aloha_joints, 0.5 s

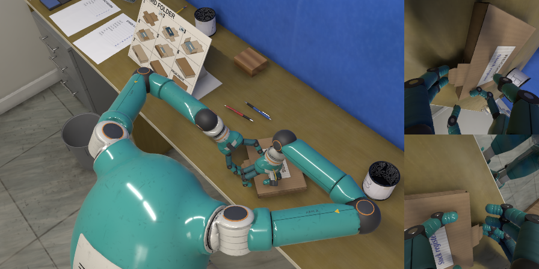R joints 98 74 -64 129 105 -79 -61, 355 -131 44, -24 23 -94, -69 65 33, 44, tips 0 -31 130, 12 30 131, -12 30 131. L joints 98 51 -68 130 -122 59 68, 414 -66 48, 22 -60 -77, 74 -41 53, 81, tips 0 49 146, 12 -48 147, -12 -51 146. Torso joints 333. Base. Camera -272 -508 1302, 43 42 -80, 62 -78 -7
[1.707, 0.898, -1.192, 2.272, -2.131, 1.033, 1.190, 0.64, 0.000, 0.049, 0.146, 0.012, -0.048, 0.147, -0.012, -0.051, 0.146, 1.707, 1.295, -1.121, 2.256, 1.836, -1.370, -1.059, 0.35, 0.000, -0.031, 0.130, 0.012, 0.030, 0.131, -0.012, 0.030, 0.131, 0.333, 0.000, 0.000, 0.000]

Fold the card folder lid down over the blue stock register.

[1.713, 0.879, -1.192, 2.246, -2.130, 1.032, 1.184, 0.53, 0.000, 0.049, 0.146, 0.012, -0.049, 0.147, -0.012, -0.042, 0.146, 1.696, 1.296, -1.123, 2.249, 1.842, -1.362, -1.073, 0.34, 0.000, -0.030, 0.130, 0.012, 0.030, 0.131, -0.012, 0.030, 0.131, 0.333, 0.000, 0.000, 0.000]
